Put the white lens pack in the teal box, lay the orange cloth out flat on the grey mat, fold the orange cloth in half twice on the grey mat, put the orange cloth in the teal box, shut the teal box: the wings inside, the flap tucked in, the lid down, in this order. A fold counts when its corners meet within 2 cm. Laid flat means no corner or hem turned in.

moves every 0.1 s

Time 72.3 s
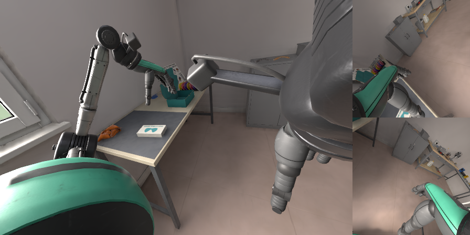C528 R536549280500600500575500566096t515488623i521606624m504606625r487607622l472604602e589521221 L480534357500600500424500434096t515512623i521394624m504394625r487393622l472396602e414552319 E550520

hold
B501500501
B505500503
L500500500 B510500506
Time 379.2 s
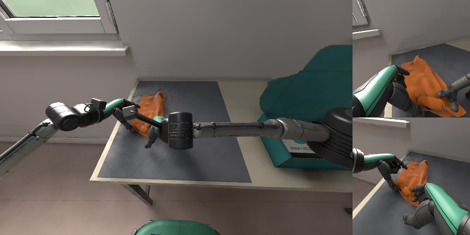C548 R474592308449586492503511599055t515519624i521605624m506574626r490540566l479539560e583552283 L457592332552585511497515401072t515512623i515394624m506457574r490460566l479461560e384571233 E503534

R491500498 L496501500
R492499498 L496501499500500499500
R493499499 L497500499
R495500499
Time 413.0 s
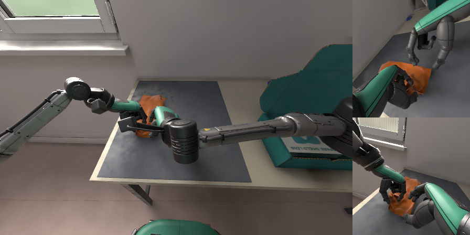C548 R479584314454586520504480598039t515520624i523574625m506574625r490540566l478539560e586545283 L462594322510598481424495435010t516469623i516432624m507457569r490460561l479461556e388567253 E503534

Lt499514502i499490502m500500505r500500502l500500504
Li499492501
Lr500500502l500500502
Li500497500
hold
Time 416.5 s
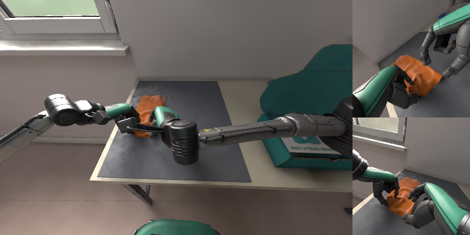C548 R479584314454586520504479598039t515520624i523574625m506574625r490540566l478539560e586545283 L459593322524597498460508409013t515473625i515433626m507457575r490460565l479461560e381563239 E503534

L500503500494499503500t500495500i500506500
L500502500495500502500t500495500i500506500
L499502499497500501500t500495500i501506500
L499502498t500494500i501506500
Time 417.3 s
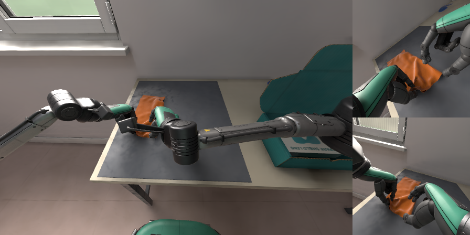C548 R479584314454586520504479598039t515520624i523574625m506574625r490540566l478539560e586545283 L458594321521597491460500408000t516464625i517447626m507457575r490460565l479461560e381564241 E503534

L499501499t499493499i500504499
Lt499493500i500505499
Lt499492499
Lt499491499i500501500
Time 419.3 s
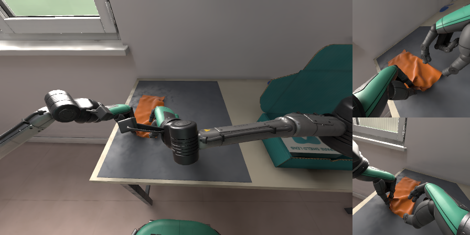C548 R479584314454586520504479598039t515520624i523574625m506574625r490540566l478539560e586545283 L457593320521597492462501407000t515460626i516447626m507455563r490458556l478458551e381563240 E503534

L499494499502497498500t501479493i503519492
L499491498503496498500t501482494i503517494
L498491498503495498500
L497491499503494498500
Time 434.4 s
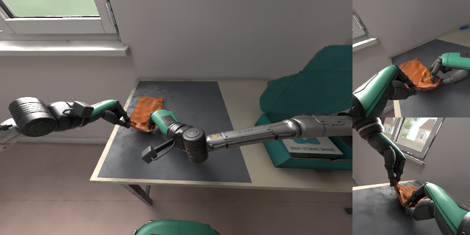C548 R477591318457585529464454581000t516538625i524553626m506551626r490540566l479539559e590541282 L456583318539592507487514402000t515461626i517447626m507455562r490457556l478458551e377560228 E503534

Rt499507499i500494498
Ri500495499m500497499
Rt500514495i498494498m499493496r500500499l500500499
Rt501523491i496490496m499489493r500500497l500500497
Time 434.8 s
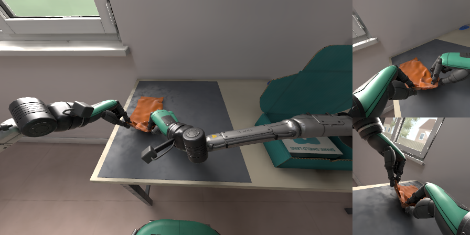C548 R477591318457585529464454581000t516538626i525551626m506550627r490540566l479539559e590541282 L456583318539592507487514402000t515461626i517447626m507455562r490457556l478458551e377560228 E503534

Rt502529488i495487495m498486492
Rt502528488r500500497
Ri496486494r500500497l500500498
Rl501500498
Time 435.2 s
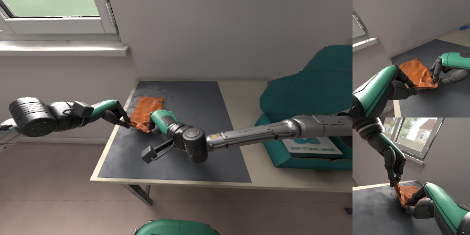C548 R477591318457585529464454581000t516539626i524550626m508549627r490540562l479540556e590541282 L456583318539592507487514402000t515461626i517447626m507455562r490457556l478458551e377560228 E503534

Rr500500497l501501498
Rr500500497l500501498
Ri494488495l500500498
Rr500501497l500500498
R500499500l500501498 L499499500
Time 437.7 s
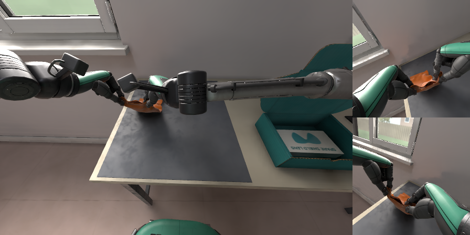C548 R477565326454587518485472595000t516539626i526549625m508549627r490543556l478542551e588525283 L455562326532594515494517402000t514460626i516447626m507455562r490457556l478458551e377552242 E503534

R502482510498502501500 L501482509501499500500
R503482511498502501500 L501483510502499501500
R502483511499502501500 L500484511
R501483512499502501500e498490499 L500485512502500500500
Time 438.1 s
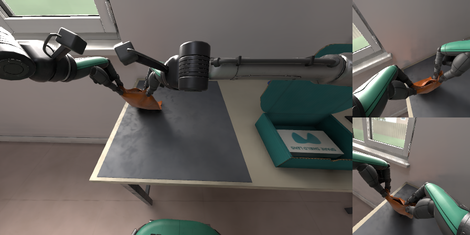C548 R478557331453586517488474596000t516539626i526549625m508549627r490543556l478542551e588522283 L455555330531594517496519402000t515460626i516447626m507455562r490457556l478458551e380554250 E503534

R500482512499502501500 L501484512
R500481513 L501482512503500500500
R501483514500502501500 L501483513503500500500
R501482514500502501500 L501484514
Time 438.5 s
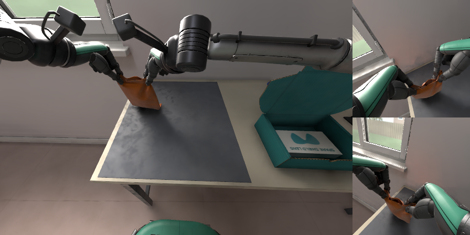C548 R478550337452586518491475596000t516539626i526549625m508549627r490543556l478542551e586519283 L456548337531593520496522403000t515460626i516447626m507455562r490457556l478458551e384555257 E503534

R501484512500501501500 L501486512502500500500
R501487509500501501500 L500487510
R500491506 L500490508
R499494504 L500493506501500500500
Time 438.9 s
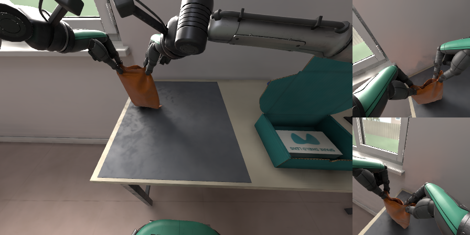C548 R478544341452586518493475597000t516539626i526549625m508549627r490543556l478542551e585518283 L456543341531593521495524403000t515460626i516447626m507455562r490457556l478458551e387555262 E503534

hold
hold
L500499499
hold
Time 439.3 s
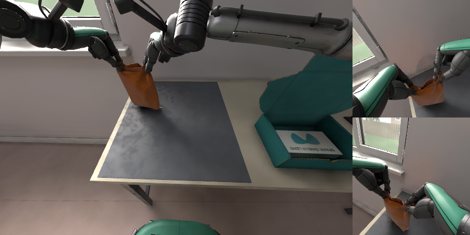C548 R478544342452586518493475597000t516539626i526549625m508549627r490543556l478542551e585518283 L456542342531592522495525403000t514460626i516447626m507455562r490457556l478458551e387555263 E503534

hold
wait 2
R500501498499501500500 L500501498
R501502496e501497499 L501502496499499500500
R501504494 L501504493
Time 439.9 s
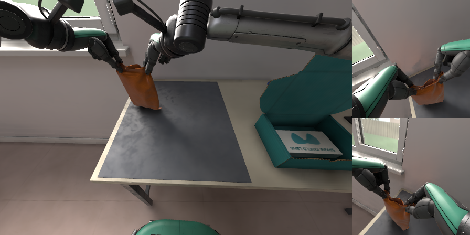C548 R478545341452586518494476597000t516539626i526549625m508549627r490543556l478542551e585517283 L456543341531593521496524403000t515460626i516447626m507455562r490457556l478458551e387555262 E503534

R501506493499500500500 L500506490499500500500
R500507491 L500508489498500500500
R500508489499500500500 L500510488497500500500
R501510489498500500500 L500511488497500500500
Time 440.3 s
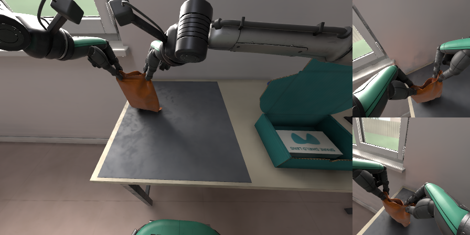C548 R478548336452586517494478597000t516539626i526549625m508549627r490543556l478542551e586518283 L456547336531593519496521402000t515460626i516447626m507455562r490457556l478458551e385555259 E503534

R501511488 L500510488497500500500
R501511488499500500500 L499509488
R500511489498500500500 L499510489498500500500
R500512489e502501500 L499510490497500500500
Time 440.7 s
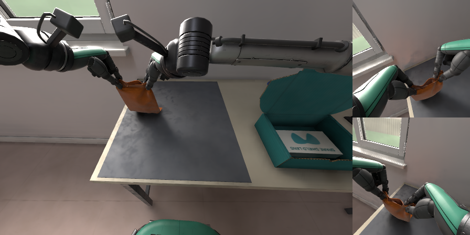C548 R478553331452586515494480598000t516539626i526549625m508549627r490543556l478542551e587520283 L456551331532594516497518402000t515460626i516447626m507455562r490457556l478458551e382555254 E503534

R501512489499500500500 L500511490497500500500e494498491
R501512489499500500500 L500512490498500500500
R500509489499500500500 L500510490498500500500t502480493i503518493
R500512489 L501512490497500500500t502482494i503517494
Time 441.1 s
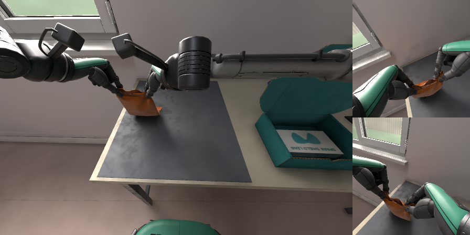C548 R479558327452586514494481598000t516539626i526549625m508549627r490543556l478542551e588521282 L456556326532594512497514401000t516460626i518447626m507455562r490457556l478458551e380553249 E503534

R500512490498500500500 L501511490497500500500
R500512491 L500511491
R500511492 L500511491498500500500
R500510492 L499512492
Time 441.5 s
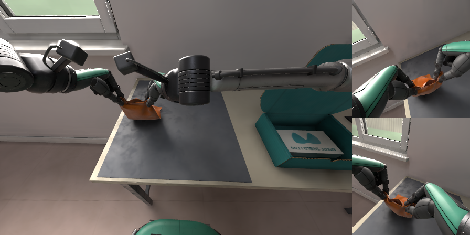C548 R479563322452587512494483598000t516539626i526549625m508549627r490543556l478542551e589523282 L456561322532594509497511401000t516461626i519448626m507455562r490457556l478458551e378552245 E503534

R501510492 L499512492498501500500
R501511492499500500500 L500512493
R500512492 L500511494499500500500
R500513493 L500511494
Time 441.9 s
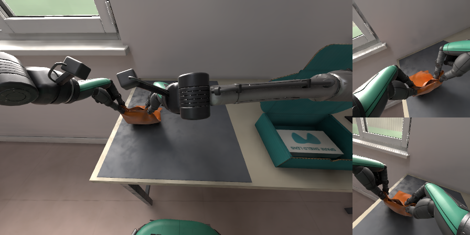C548 R479568319452587512494483598000t516539626i526549625m508549627r490543556l478542551e589526282 L456566319532595507496509400000t516461626i519448626m507455562r490457556l478458551e376550240 E503534

R500512494 L500511494499500500500
R500510495 L500510495
R500509497e499501501 L500509496499500500500
R499507498 L500507497
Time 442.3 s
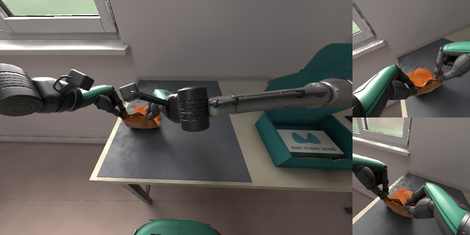C548 R479572317452587512494483598000t516539626i526549625m508549627r490543556l478542551e589528283 L456571317532595506496508400000t516461626i519448626m507455562r490457556l478458551e375548237 E503534

R499504499 L500504498499500500500
R500502499 L500501499
hold
L500500500
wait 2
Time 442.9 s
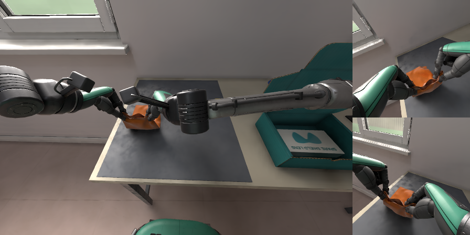C548 R479573317452587512494483598000t516539626i526549625m508549627r490543556l478542551e589528283 L456571317532595505496507400000t516461626i519448626m507455562r490457556l478458551e375548237 E503534

hold
R500499501 L500499501
R500499502 L500499503
R500499504499500500500 L499500505
R500500507 L499499507500500501500
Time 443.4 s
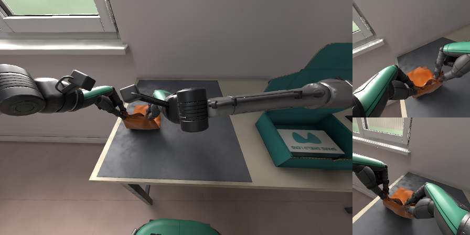C548 R479573318452587511494484599000t516539626i526549625m508549627r490543556l478542551e589528283 L456571318532595505496507400000t516461626i519448626m507455562r490457556l478458551e375549238 E503534

R500500509498501500500 L499500509
R499500509 L500500510
R499499510498501500500 L500500511499500500500
R499499510498501500500 L499499512
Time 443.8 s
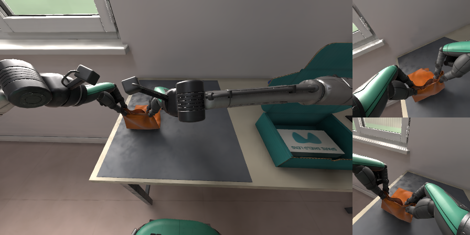C548 R478573322452587509495487599000t516539626i526549625m508549627r490543556l478542551e588528283 L455571322531595505496506400000t516461626i519448626m507455562r490457556l478458551e378553242 E503534

R500500510498501501500 L500499512
R500501510498501501500 L501499512
R500501511498501500500 L500501513499499500500
R499501511498501500500e495497501 L499502513
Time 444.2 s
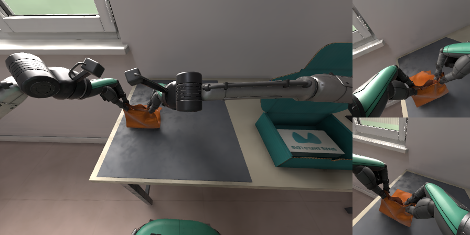C548 R478574327452587507497490599000t516539626i526550625m508549627r490543556l478542551e587529284 L455571328531595504497505400000t516461626i519448626m507455562r490457556l478458551e381557247 E503534

R499502512498501500500 L499503514499499500500
R500504512498502500500 L499504515499499500500
R500507512498502500500 L499507515
R500507513498502500500 L499507515499499500500
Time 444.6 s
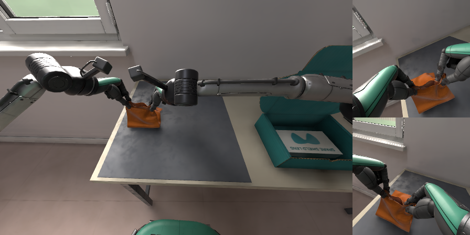C548 R478576332452587505499493600000t516539626i526550626m508549627r490543556l478542551e585530285 L455574335531595502498503400000t516461626i519448626m507455562r490457556l478458551e384561252 E503534

R500508512 L499508514498499500500
R500508511498501500500 L499508514
R500507510498502500500 L499509513499498500500
R499507510498502500500 L499509512499498500500
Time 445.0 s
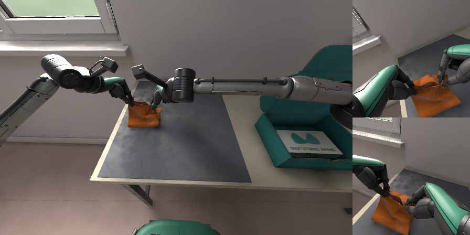C548 R478580337452588504501496600000t516539626i526550626m508549627r490543556l478542551e582532286 L455578341531595500499501400000t516461626i519448626m507455562r490457556l478458551e387564256 E503534

R499508510498502500500 L498508511498499500500
R499508509e495501502 L498507510498499500500
R500508509498501500500 L498509509498499501500
R500509509498502500500 L499511509498499501500
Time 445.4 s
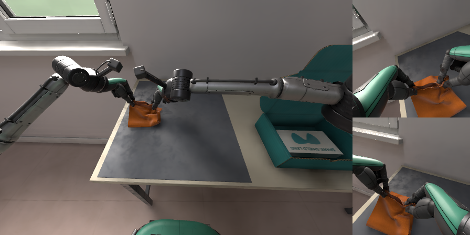C548 R477584342452588502503499600000t516539626i526550626m508549627r490543556l478542551e580533287 L454582345531595497501497400000t516461626i519448626m507455562r490457556l478458551e390565258 E503534

R500510508498502500500 L500511509499499500500
R500510507498502501500 L500511509499498500500
R500509507 L500511508498499500500
R501507506499501500500 L500509506499499500500
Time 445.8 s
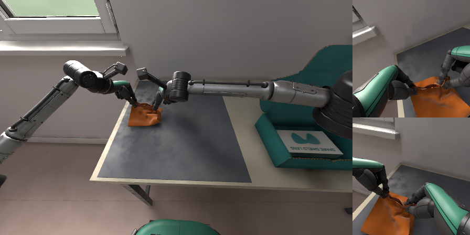C548 R477588345451587501506502600000t516539626i526550626m508549627r490543556l478542551e578535287 L454587349531595495502494400000t516461626i519448626m507455562r490457556l478458551e393567261 E503534

R501505505499501500500 L500506504499499500500
R500503503499501500500 L500505503
R500501501
hold
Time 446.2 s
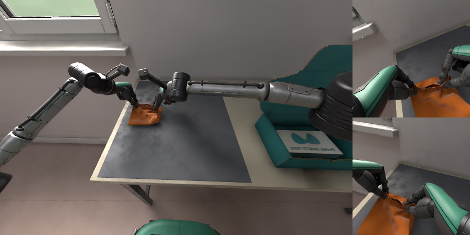C548 R477590347452587500507504600000t516539626i526550626m508549627r490543556l478542551e577536288 L454590351531595494503493400000t516461626i519448626m507455562r490457556l478458551e394568261 E503534

hold
hold
hold
R501500500499500500500 L501501500499500500500
R502501500498500500500 L501501500498500499500
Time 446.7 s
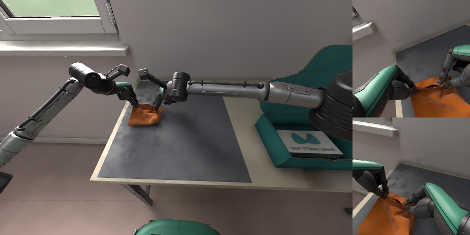C548 R477590347452588499507505600000t516539626i526550626m508549627r490543556l478542551e577536288 L454590351531595494503492400000t516461626i519448626m507455562r490457556l478458551e394568262 E503534

R503501500497500500500 L502501500497500499500
R503501500497500501500 L502501500497500499500
R503501500497500501500 L502501501496500499500
R502501500496500500500 L503501501496500499500
